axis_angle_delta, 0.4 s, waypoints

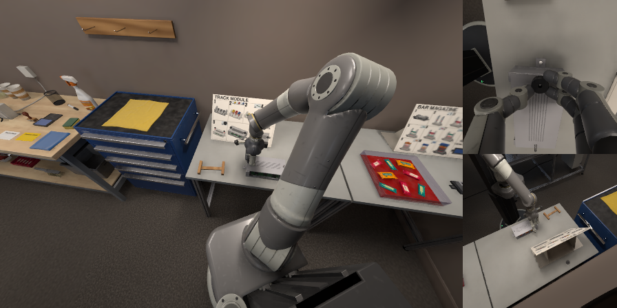R 468 -158 83, 0 0 -100, 88 -47 0, 16, tips 0 -21 175, 30 14 176, 0 19 177, -30 98 175. Base. Camera 11 130 788, 59 -21 -78, -34 -94 0

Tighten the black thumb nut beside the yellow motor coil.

position: -0.4 0.9 0.1; rotation: 0.00 0.00 -1.00 49.5; gripper: 0.1; thumb: 0.0 2.0 -0.8; index: 0.0 -1.0 -0.4; middle: 0.0 -1.4 -0.5; ring: 0.0 -0.4 0.1
base: 0.0 0.0 0.0
